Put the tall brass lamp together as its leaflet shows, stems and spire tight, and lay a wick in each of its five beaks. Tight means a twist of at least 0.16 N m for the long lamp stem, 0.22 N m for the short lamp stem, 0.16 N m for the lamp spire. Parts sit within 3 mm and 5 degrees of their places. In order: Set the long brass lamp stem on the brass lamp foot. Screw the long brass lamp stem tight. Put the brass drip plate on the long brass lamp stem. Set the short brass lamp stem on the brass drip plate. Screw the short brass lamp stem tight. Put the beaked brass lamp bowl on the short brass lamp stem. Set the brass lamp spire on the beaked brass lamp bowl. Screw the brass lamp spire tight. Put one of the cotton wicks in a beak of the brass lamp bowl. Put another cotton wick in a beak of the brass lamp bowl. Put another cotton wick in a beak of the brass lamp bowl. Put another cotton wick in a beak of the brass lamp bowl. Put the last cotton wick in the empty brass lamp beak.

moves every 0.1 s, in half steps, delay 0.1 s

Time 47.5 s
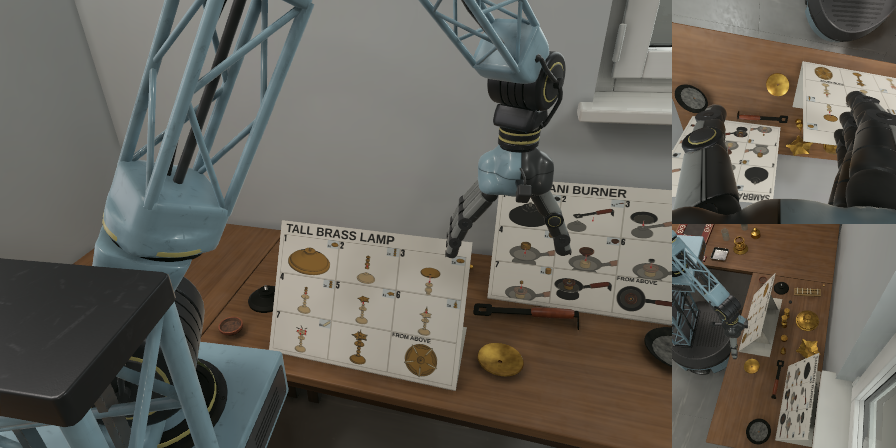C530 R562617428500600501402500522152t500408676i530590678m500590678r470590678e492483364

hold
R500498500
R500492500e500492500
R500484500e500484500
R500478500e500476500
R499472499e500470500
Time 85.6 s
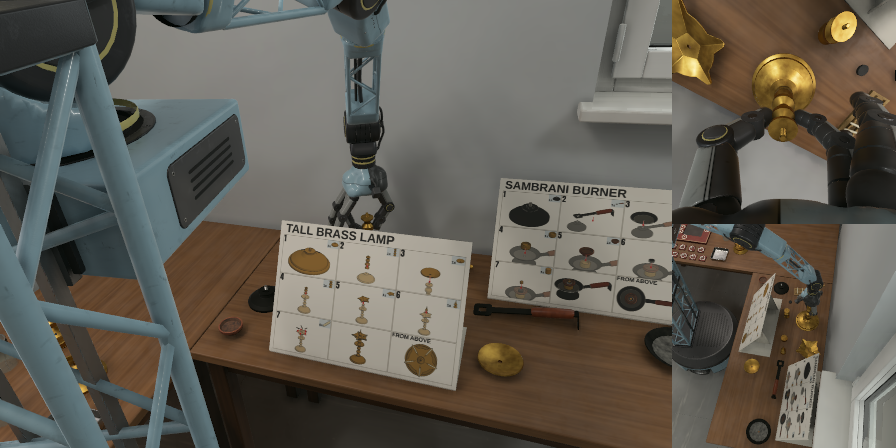C530 R505667534500600500402500479025t500474675i530594677m500522678r470594677e500510458

R499496501
R497498500
R497500500
R499500499
R500502500
hold
hold
R499500501
R499498501
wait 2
Rt500521492m500466484
Rt500517494m500472488
Rt500514496m500476491
Rt500512496m500479492
Rt500511496m500482493
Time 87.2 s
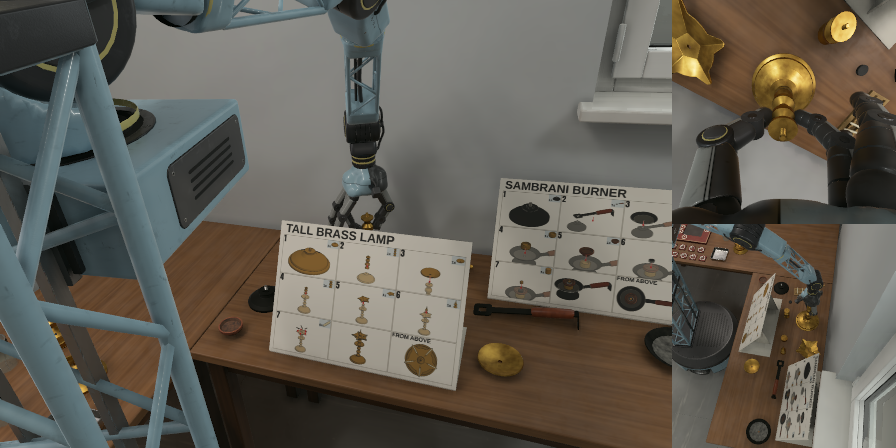C530 R505667534500600500402500479026t500473676i530594677m500522678r470594677e500510458

Rt500510497m500483494
Rt500509497m500484494
Rm500485495
Rm500486495
Rt500508497
Rt500508498
Rm500487496
hold
hold
R500498500
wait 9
R499500501
hold
hold
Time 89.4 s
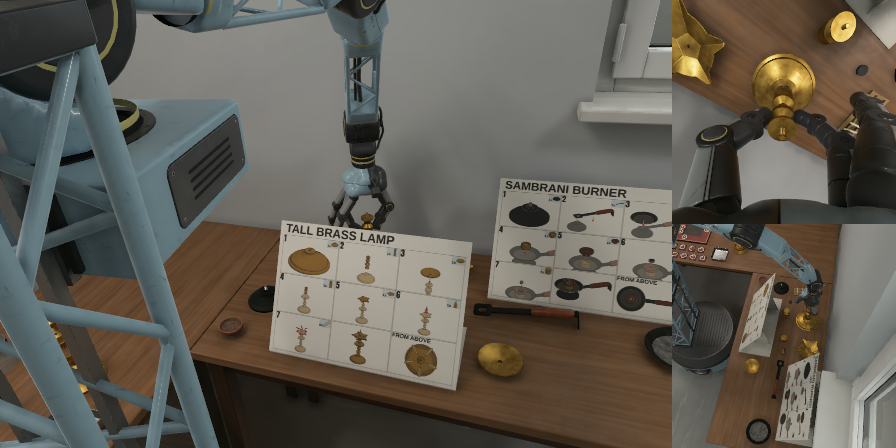C530 R505667534500600500402500479027t500472676i530594677m500522678r470594677e500509458

R499500501500504500500
R500498500500516500500
R500498500500528500500
R499500501500532500500
R499500501500532500500
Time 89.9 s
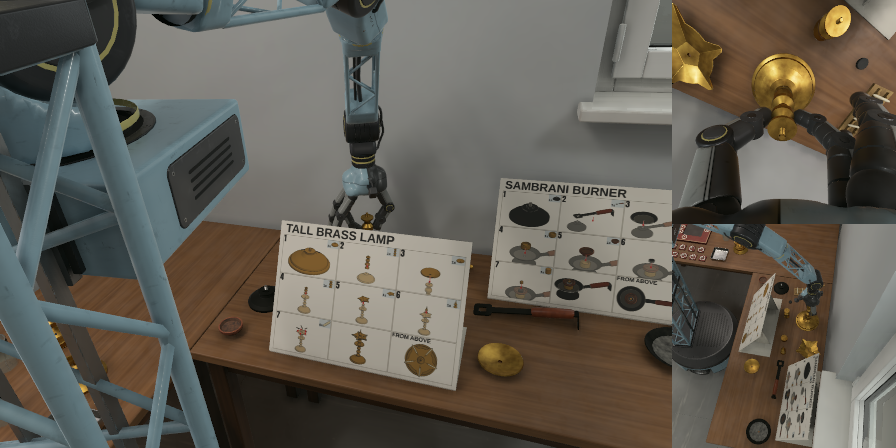C530 R505667534500600500401500490027t500472676i530594677m500522678r470594677e499509459

R500500500500530500500
R499500499500530500500
R499500499500532500500
R499500499500532500500
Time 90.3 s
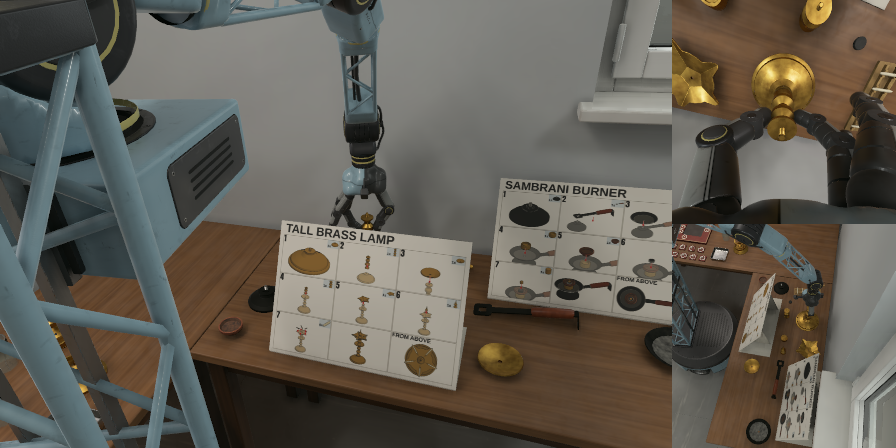C530 R505667534500600500401500512027t500472676i530594677m500522678r470594677e497508460

R499500501500532500500
R499500501500532500500
R499500501500530500500
R499500501500530500500
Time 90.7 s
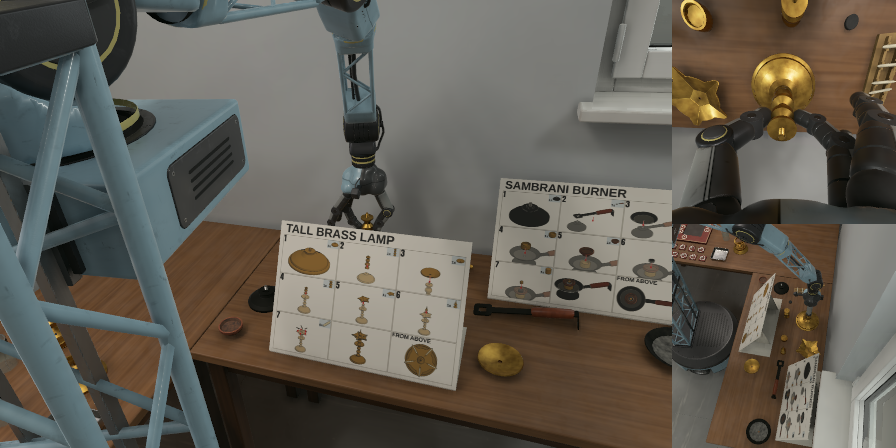C530 R505667534501600500407500536026t500472676i530594677m500522678r470594677e495508461

R500500500500532500500
R499500499500532500500
R497500500500532500500
R499500501500530500500
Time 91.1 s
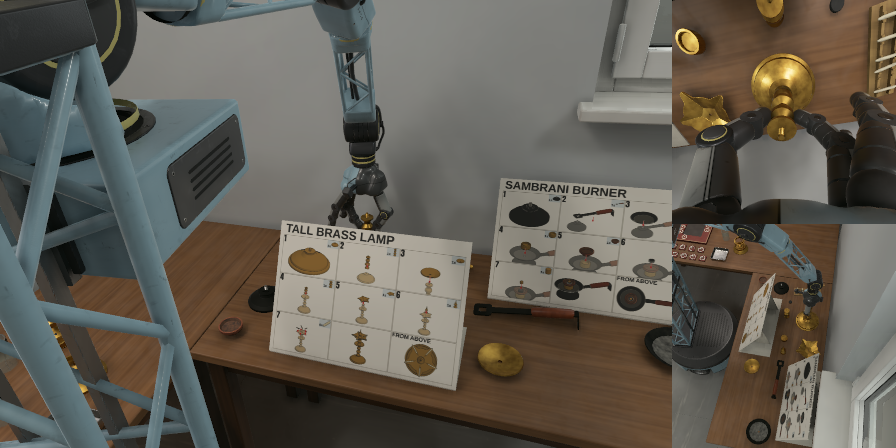C530 R505667534501600500417500556026t500472676i530594677m500521678r470594677e493507462

R499500501500530500500
R500500500500526500500
R500500500500516500500
hold
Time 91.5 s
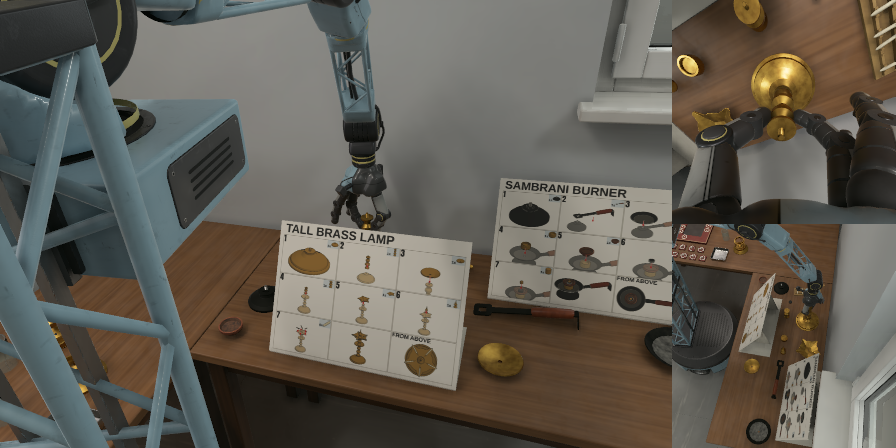C530 R506667534501600500431501572026t500472676i530594677m500521678r470594677e491507464

hold
R497500500500500500500
R499500501500524500500
R500500500500554500500
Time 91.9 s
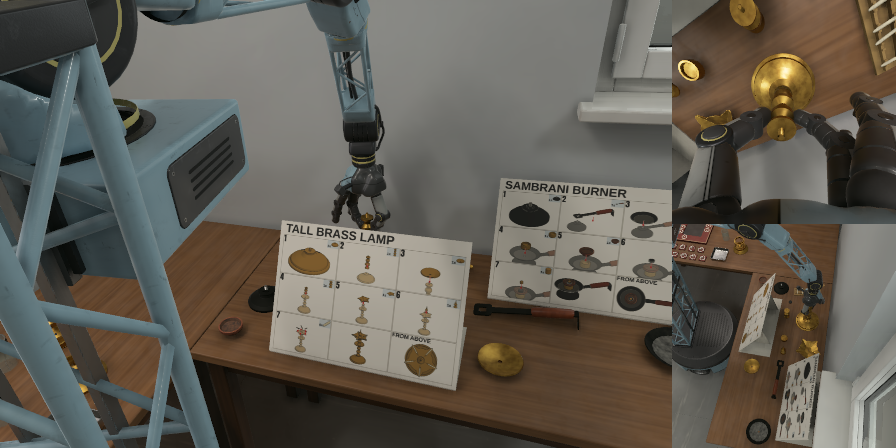C530 R506667534501600500434501575026t500472676i530594677m500521678r470594677e490507464

R500500500500570500500
R500500500500574500500
R500500500500574500500
R500500500501574499500
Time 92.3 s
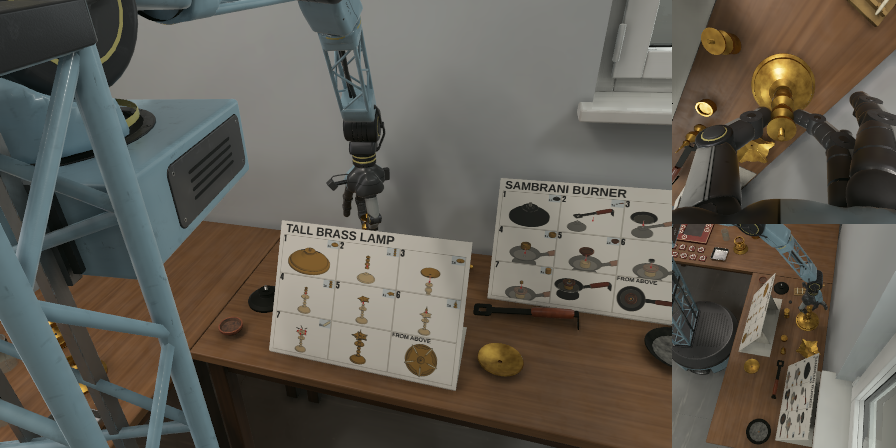C530 R506667534501600500479501598026t500472676i530594677m500521678r470594677e486506466

R500500500501576499500
R500500500500576500500
R500500500500574500500
R499500499500574500500
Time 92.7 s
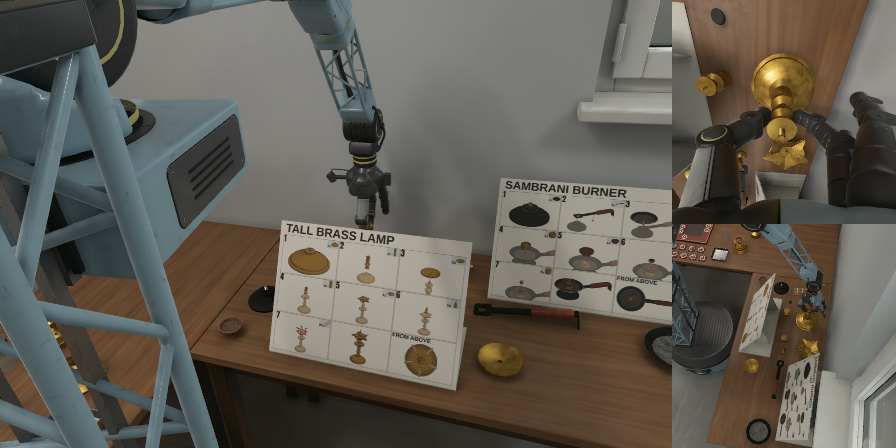C530 R506667534501600499533500594027t500472676i530594677m500521678r470594677e481506468

R499500499500574500500
R500498500500574500500
R500498500501574499500
R499500501501574499500
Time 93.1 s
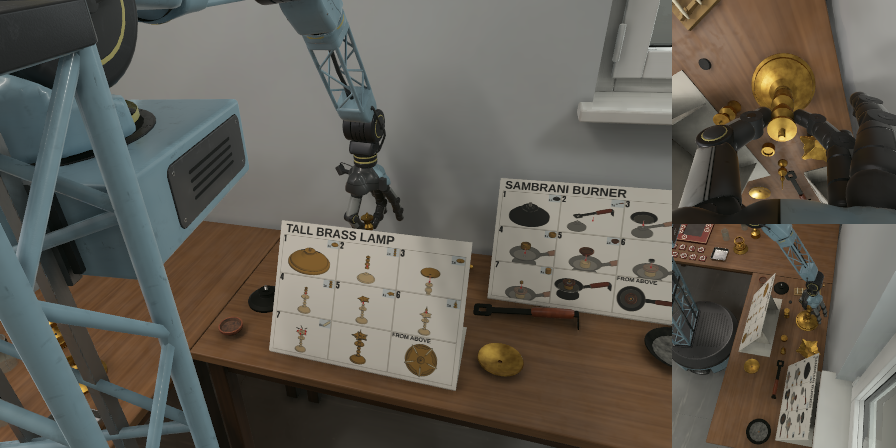C530 R507667534500600499577500564027t500472676i530594677m500522678r470594677e476506470

R497498500500574500500
R499498499500574500500
R499500499500574500500
R499500499501574499500
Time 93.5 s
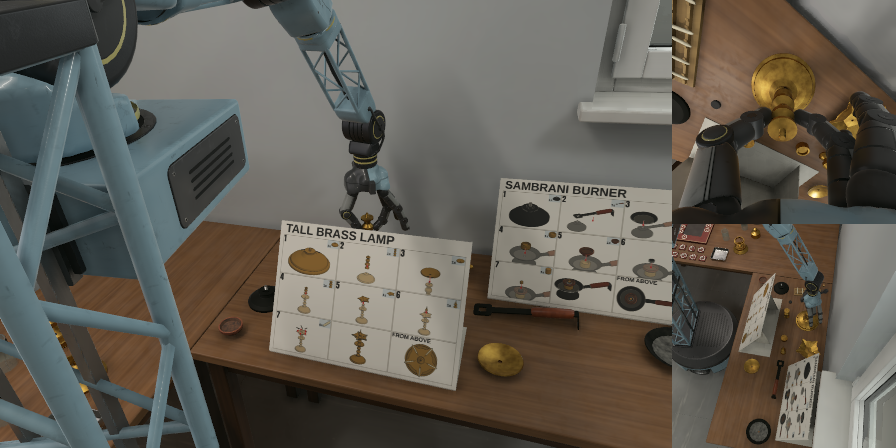C530 R506667533500600499599500515027t500472676i530594677m500522679r470594677e471506471

R497500500501574499500
R499500501500574500500
R499500501500574500500
R497500500500574500500
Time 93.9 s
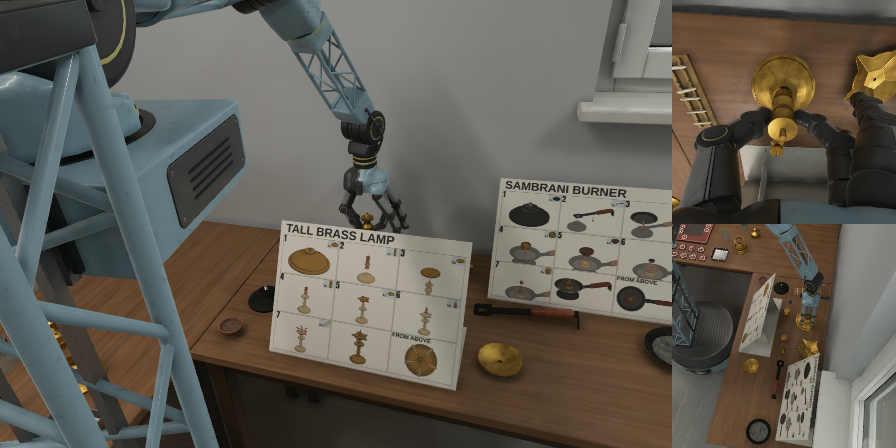C530 R506667533500600499592500461027t500473676i530594677m500522679r470594677e465507473

R497498500500574500500
R499498501500574500500
R499500501501574499500
R497500500501574499500
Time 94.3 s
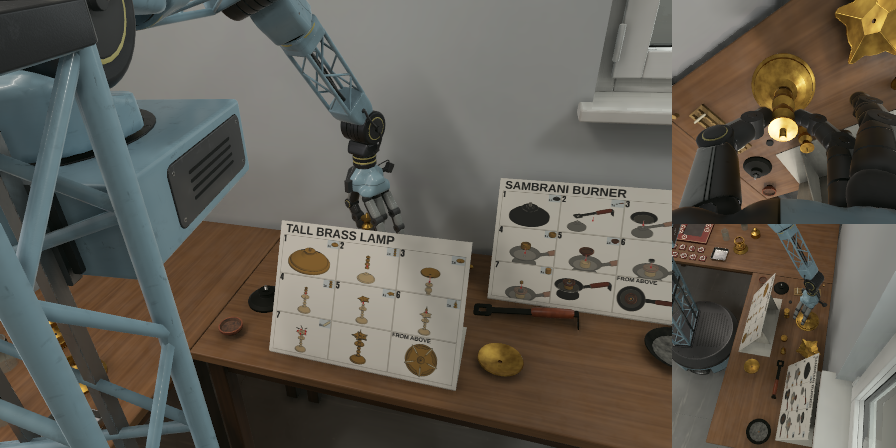C530 R506667533500600500559500419027t500473676i530594677m500523679r470594677e460509474

R497500500500574500500
R499500501500574500500
R499500501500574500500
R499500501500574500500
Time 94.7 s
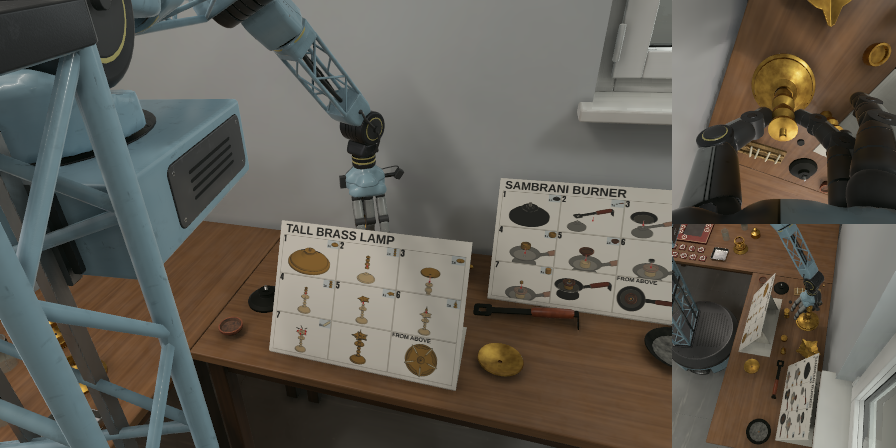C530 R506667533500600500508500400027t500473676i530594677m500523679r470594677e454511475

R499500501501574499500
R499500501501570499500
R499500501500548500500
R500500500500520500500
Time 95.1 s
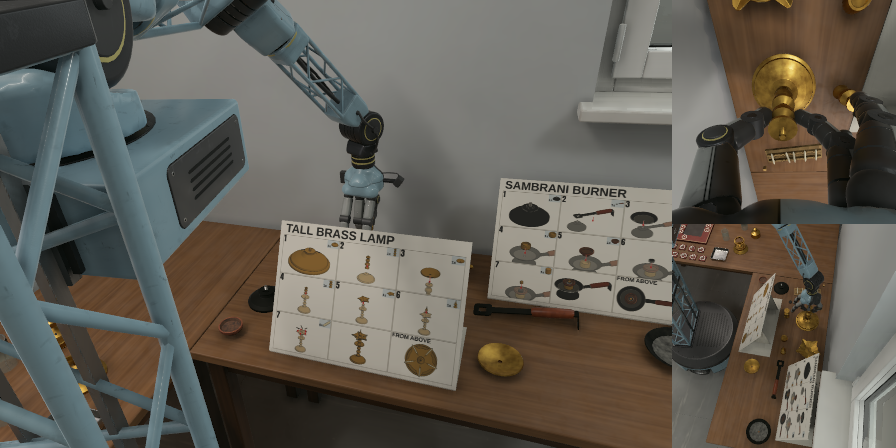C530 R505667533500600500457500410027t500473676i530594677m500522679r470594677e449514476

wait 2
R500500500500500500500t500504499m500492498
Rt500501500m500499500
Rt500499500m500501500
hold
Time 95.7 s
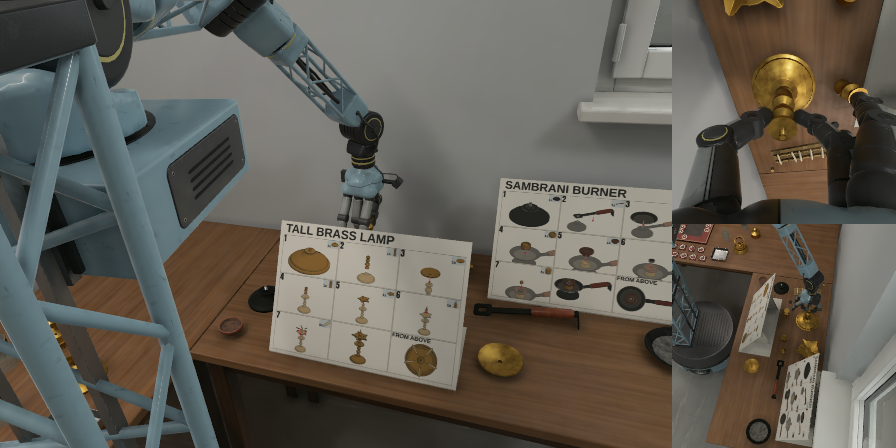C530 R505667533500600500453500412028t500472676i530594677m500523679r470594677e449514476

Rt500499500m500501500
Rt500499500
Rt500496500m500504500
Rt500495500
Rt500497500i500507497r500507497
Rt500500499i500517491m500502499r500517491
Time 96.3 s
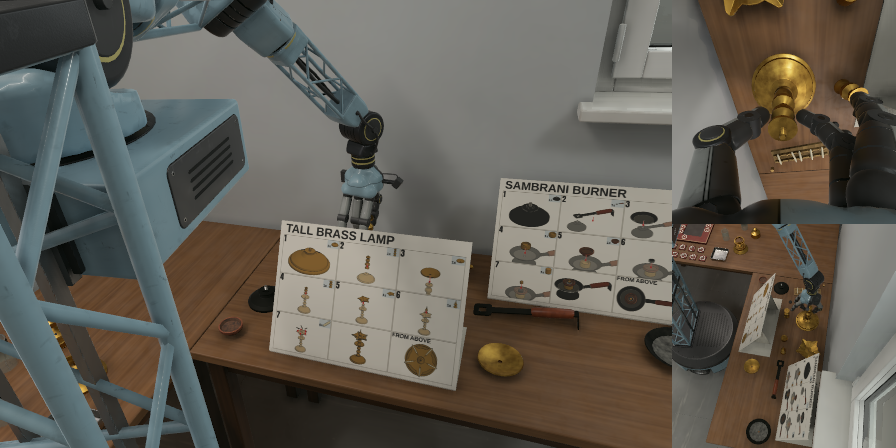C530 R505667533500600500453500412037t500467676i530595677m500528679r470595677e449514476

Rt500502499i500522486r500522486
Rt500502500i500519487r500519487
Ri500513490r500513490
Ri500508494r500508494
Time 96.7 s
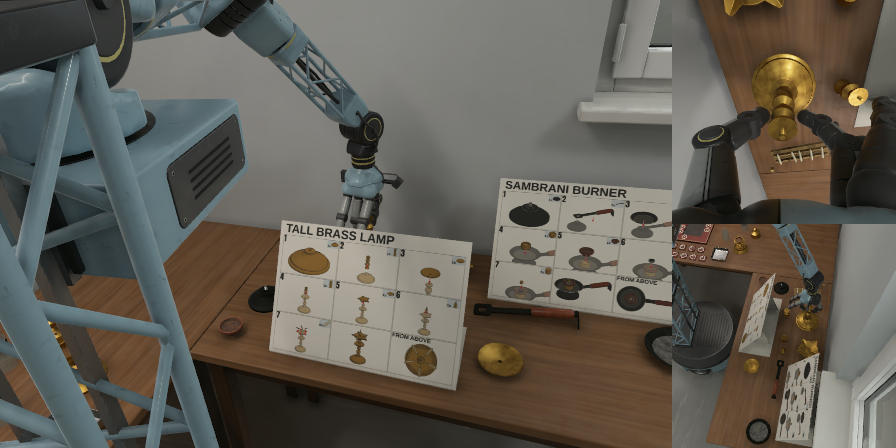C530 R505667533500600500453500412037t500469676i530618662m500529678r470618662e449514476

Ri500504496r500504496
Ri500503498
Rr500502498
hold
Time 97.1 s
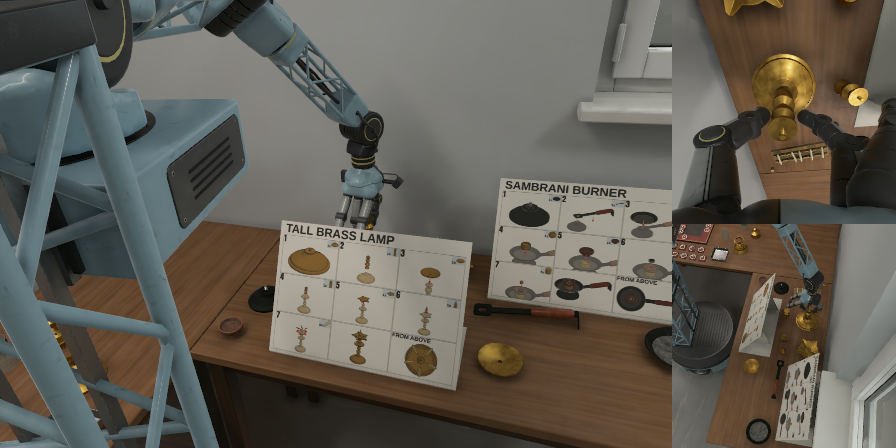C530 R505667533500600500453500412037t500469676i530624657m500529678r470624657e449514476

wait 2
R500500500500490500500
R500500500500466500500
R501498501500446500500
R501498501500438500500
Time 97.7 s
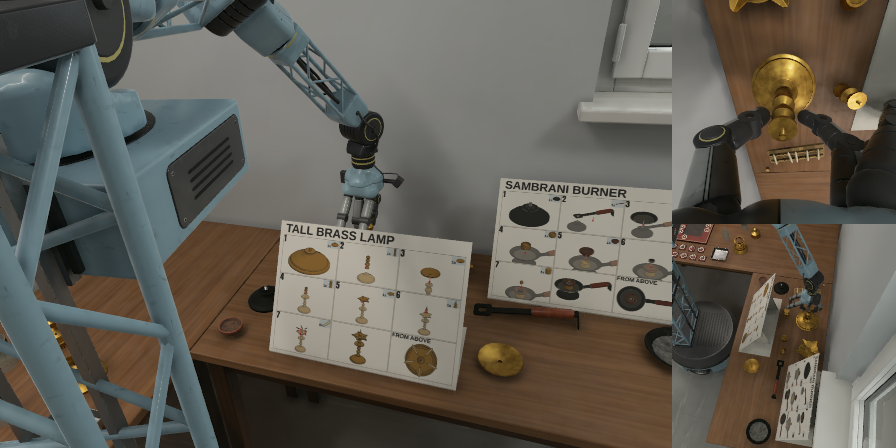C530 R505667533500600500463500407037t500469676i530625657m500529678r470625656e450514475

R501500499500438500500
R501500499500438500500
R500500500500438500500
R500498503500438500500
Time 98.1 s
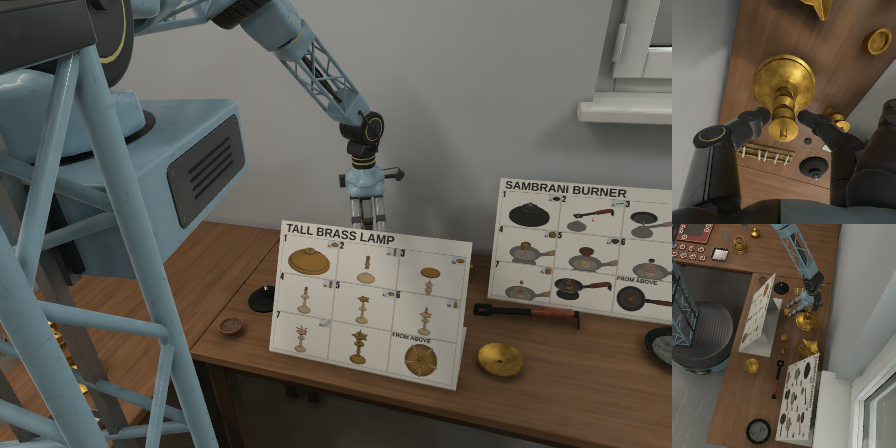C530 R506667533500600500508500400037t500469676i530625657m500529678r470625656e454512475

R500500500499438501500
R500500500500438500500
R501500499500438500500
R500498500500438500500
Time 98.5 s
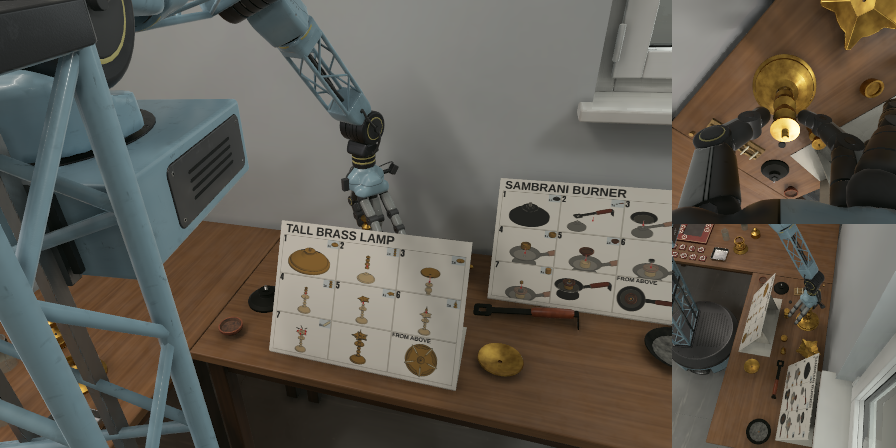C530 R506667534500600500552500415037t500469676i530625657m500529678r470625656e458510474

R500498500500438500500
R500500500500438500500
R500500500500440500500
R500500500499440501500
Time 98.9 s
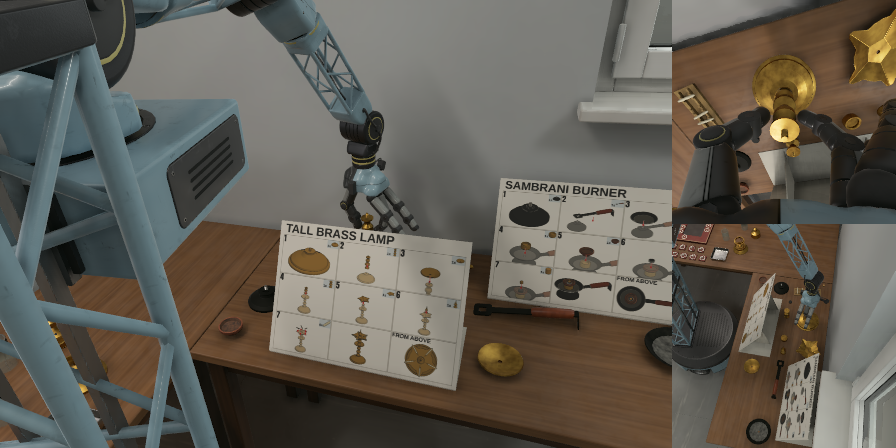C530 R506667533501600500585500448037t500469676i530625657m500529678r470625656e463508473

R501500499499438501500
R501500499500438500500
R500498500500438500500
R500500500500438500500
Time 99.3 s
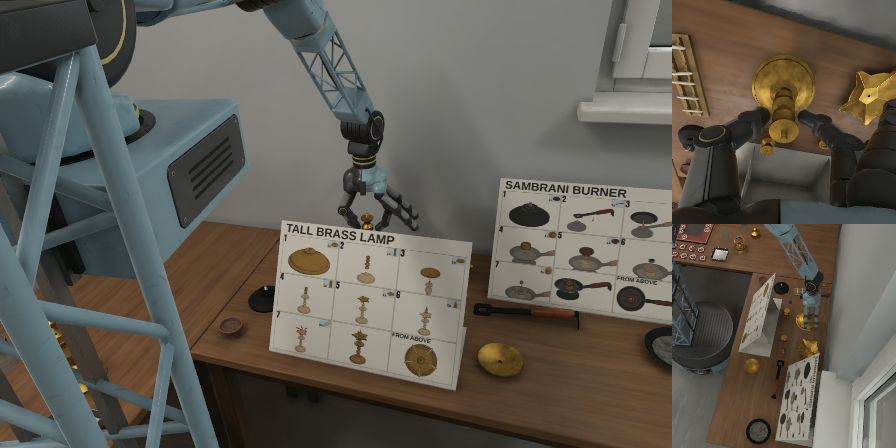C530 R506667534500600500600500491037t500469676i530625657m500529678r470625656e468507472

R500500500500438500500
R500500497500438500500
R500498497499438501500
R499500499499438501500
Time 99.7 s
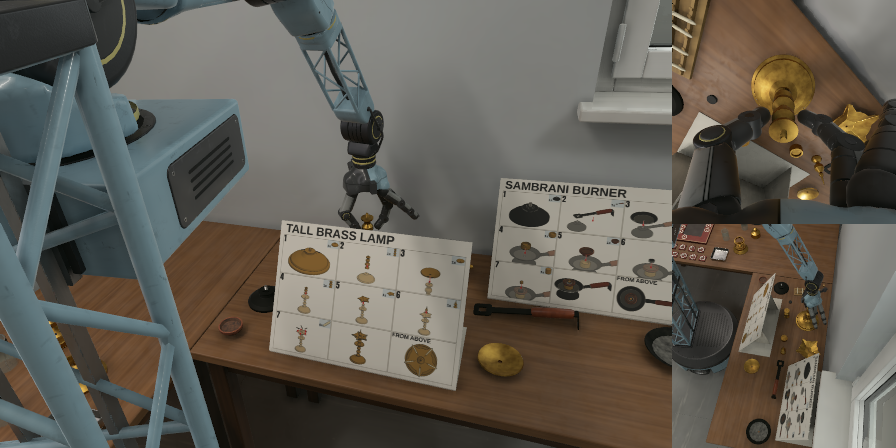C530 R506667534501600500593499537037t500469676i530625657m500529678r470625656e473506471

R501500501500440500500
R500500500500438500500
R499498501500438500500
R500498500500448500500
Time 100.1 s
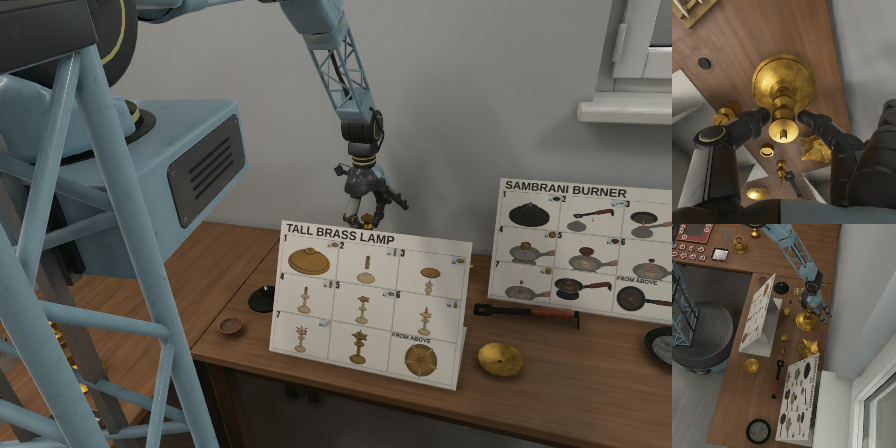C530 R506667534501600500567500575037t500469676i530625657m500529678r470625656e477505469

R500500500500472500500
hold
hold
hold
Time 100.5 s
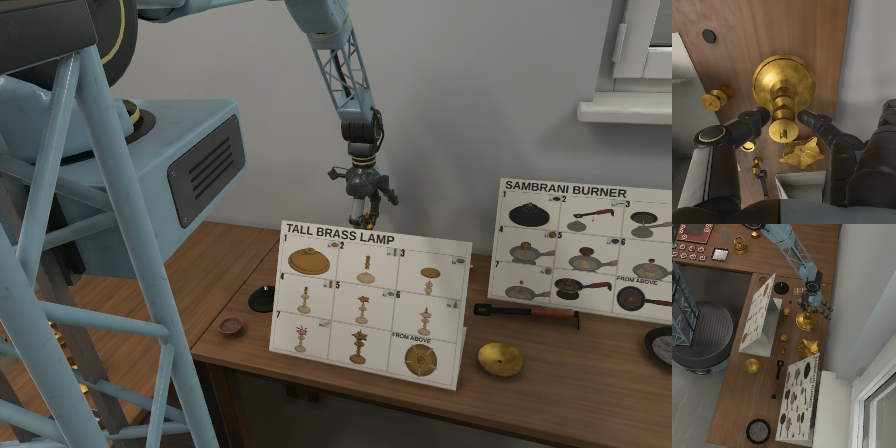C530 R506667534501600500546500589037t500469676i530625657m500529678r470625656e480505468

hold
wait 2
Rt500503500m500497500
Rt500505500m500495500
Rt500505500
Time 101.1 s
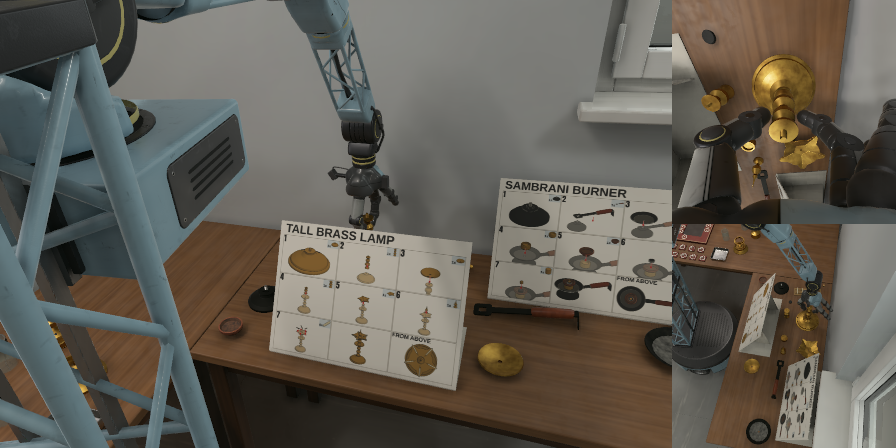C530 R506667534501600500547500588034t500470676i530625657m500528678r470625656e480505468

Rt500505500m500495500
Rt500501500m500499500
Rt500503499i500499501m500495499r500498502
Rt500506498i500493506m500491497r500494505
Rt500508497m500488496r500493506
